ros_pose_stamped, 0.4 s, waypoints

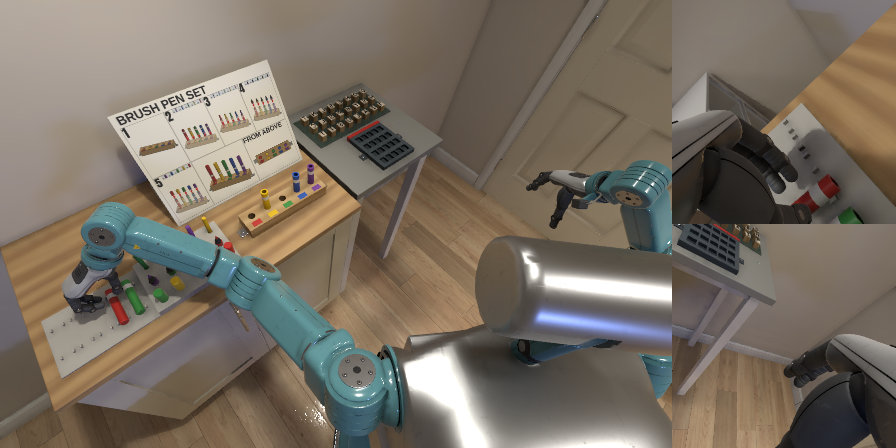R 484 -296 140, 0 0 -100, 100 0 0, 96, tips 15 -12 123, 21 106 124, 4 106 125. L 364 744 49, 1 -1 -100, 57 -82 2, 22, tips 15 -28 124, 21 -66 125, 4 -65 125. Base. Camera 53 309 742, 56 -11 -82, -10 -99 6
right_pose: {position: {x: 0.4838, y: -0.2961, z: 0.1402}, orientation: {x: 0.707, y: 0.707, z: 0.002, w: 0.001}}
right_gripper: {position: 0.0960}
right_thumb: {thumb_x: 0.0150, thumb_y: -0.0119, thumb_z: 0.1231}
right_index: {index_x: 0.0212, index_y: 0.1056, index_z: 0.1243}
right_middle: {middle_x: 0.0040, middle_y: 0.1062, middle_z: 0.1253}
left_pose: {position: {x: 0.3640, y: 0.7435, z: 0.0494}, orientation: {x: 0.954, y: 0.300, z: 0.002, w: 0.007}}
left_gripper: {position: 0.0222}
left_thumb: {thumb_x: 0.0149, thumb_y: -0.0284, thumb_z: 0.1239}
left_index: {index_x: 0.0208, index_y: -0.0657, index_z: 0.1252}
left_middle: {middle_x: 0.0038, middle_y: -0.0653, middle_z: 0.1249}
base: {forward: 0.0000, left: 0.0000, turn_left: 0.000}

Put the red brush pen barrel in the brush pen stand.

right_pose: {position: {x: 0.4840, y: -0.2963, z: 0.1401}, orientation: {x: 0.707, y: 0.707, z: 0.002, w: 0.001}}
left_pose: {position: {x: 0.3661, y: 0.7483, z: 0.0273}, orientation: {x: 0.955, y: 0.296, z: 0.001, w: -0.002}}
left_gripper: {position: 0.0223}
left_thumb: {thumb_x: 0.0149, thumb_y: -0.0290, thumb_z: 0.1238}
left_index: {index_x: 0.0208, index_y: -0.0647, index_z: 0.1252}
left_middle: {middle_x: 0.0038, middle_y: -0.0649, middle_z: 0.1248}
base: {forward: 0.0001, left: -0.0001, turn_left: 0.000}
